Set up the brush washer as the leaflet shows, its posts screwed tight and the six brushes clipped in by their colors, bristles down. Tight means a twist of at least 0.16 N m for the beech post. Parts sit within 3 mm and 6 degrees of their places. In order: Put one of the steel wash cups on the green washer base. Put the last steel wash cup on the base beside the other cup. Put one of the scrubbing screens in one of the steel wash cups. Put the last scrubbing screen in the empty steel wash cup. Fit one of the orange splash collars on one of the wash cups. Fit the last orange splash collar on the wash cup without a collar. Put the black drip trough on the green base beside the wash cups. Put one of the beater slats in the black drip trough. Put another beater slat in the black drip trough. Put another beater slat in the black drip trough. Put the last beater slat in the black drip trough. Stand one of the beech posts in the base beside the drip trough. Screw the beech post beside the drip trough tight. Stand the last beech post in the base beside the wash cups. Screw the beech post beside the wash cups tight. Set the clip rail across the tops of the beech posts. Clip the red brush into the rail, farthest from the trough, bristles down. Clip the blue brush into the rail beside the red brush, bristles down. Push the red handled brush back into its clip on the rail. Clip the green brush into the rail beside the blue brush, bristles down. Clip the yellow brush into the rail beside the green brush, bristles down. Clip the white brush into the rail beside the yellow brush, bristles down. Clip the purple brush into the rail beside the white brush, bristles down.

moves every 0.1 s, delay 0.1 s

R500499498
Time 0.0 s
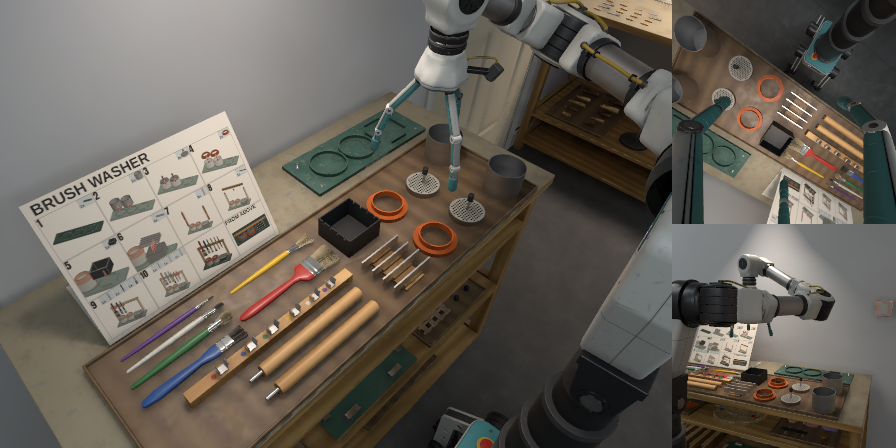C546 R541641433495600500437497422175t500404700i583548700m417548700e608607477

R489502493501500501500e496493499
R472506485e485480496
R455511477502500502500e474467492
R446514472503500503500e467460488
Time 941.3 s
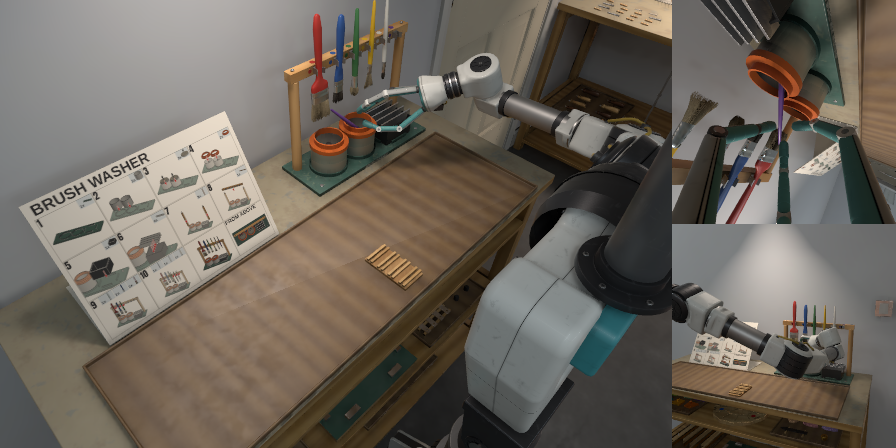C546 R518672511409540502499502400028t500480700i517510699m482510700e640643438

R496491493495502477500
R495491493497503477500
R493491492498504477500
R492491491500505477500
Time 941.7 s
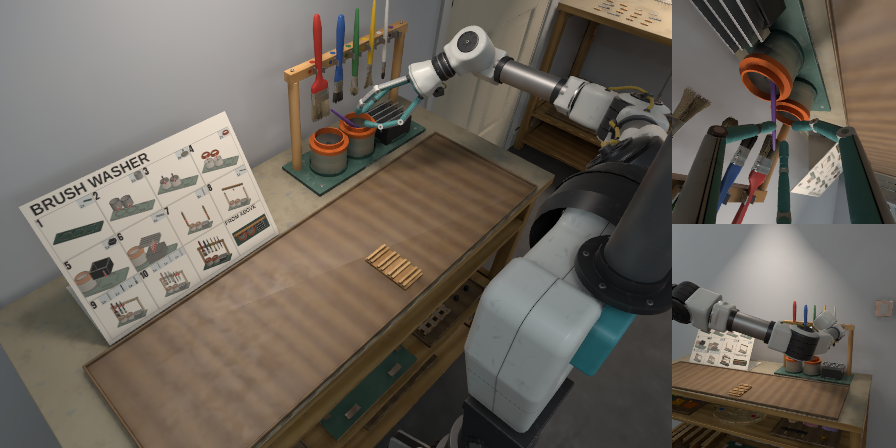C546 R517672509421561501496496400028t500480700i517510699m482510700e638632444

R491492491501506478500
R491493490503507478500
R491494489504507478500
R490494489505508478500
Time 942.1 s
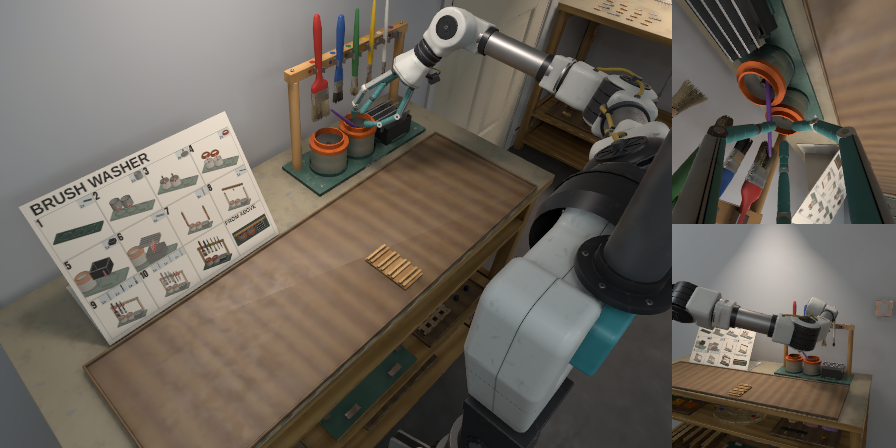C546 R515671507438579505490499401028t500480700i517510699m482510700e631626449

R489494489506508479500
R489495490507508479500
R489496489508508480500
R489497490510508481500
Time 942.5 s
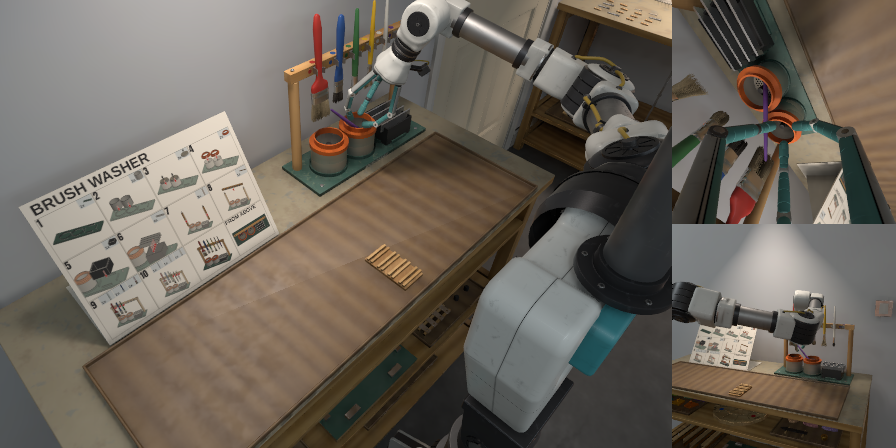C546 R513671505459590515482508402028t500480700i517510699m482510700e620624454

R488498490513508483500
R488499490515507484500
R489500490517506485500
R489500489518505487500
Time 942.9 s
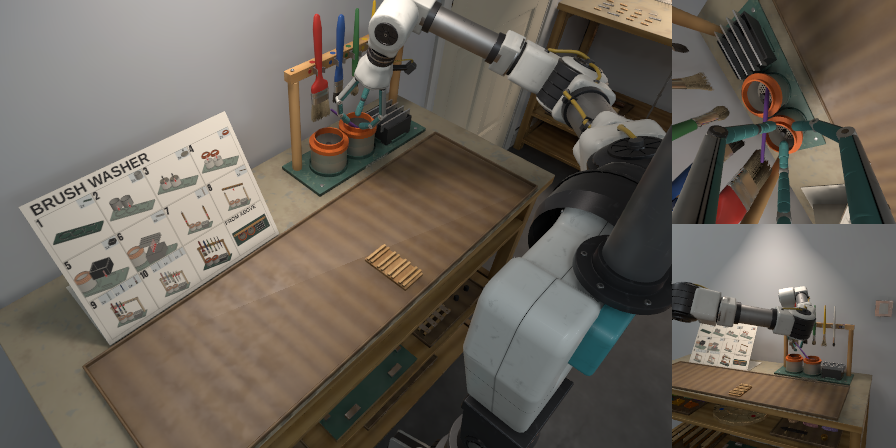C546 R511672503479593529477524406028t500480700i517510699m482510700e609622456

R490500490520504489500
R490501491521503490500
R491502493521502492500
R491504494522502493500
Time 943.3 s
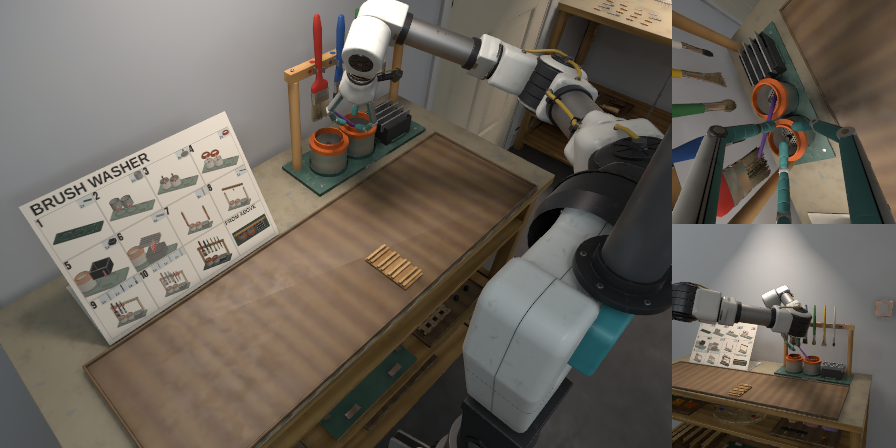C546 R508672502493587549477546414028t500480700i517510699m482510700e601622457

R491505496522501494500e485503500
R491505497523500495500e486498501
R492505500522499496500e488493502
R493506502520498497500e489492502
